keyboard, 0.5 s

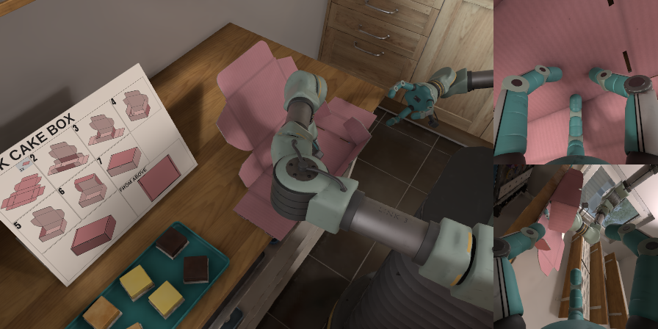R 438 769 807, -78 -8 -62, 17 -98 -8, 83, tips 0 -51 147, 43 25 147, -42 25 146. L 134 808 661, 0 100 0, -59 0 -81, 40, tips 0 28 146, 25 -14 146, -24 -14 146. Base. Camera 1686, 1 78 62, 100 -1 0

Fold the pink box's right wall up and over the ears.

R> a8 f69 s5 k15 e5 L> z9
